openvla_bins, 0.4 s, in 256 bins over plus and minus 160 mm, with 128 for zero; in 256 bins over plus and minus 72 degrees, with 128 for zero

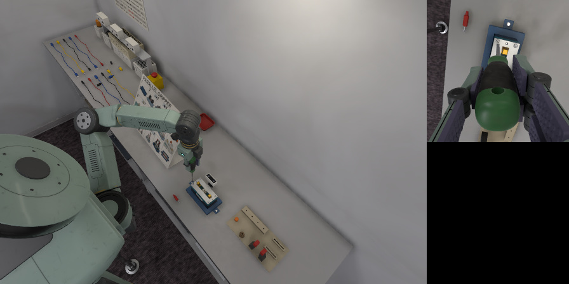R -88 88 979, -3 59 80, 59 -63 49, 30. Base. Camera 1094, 3 -59 -81

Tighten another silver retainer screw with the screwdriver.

128 132 133 128 128 128 1 128 128 128
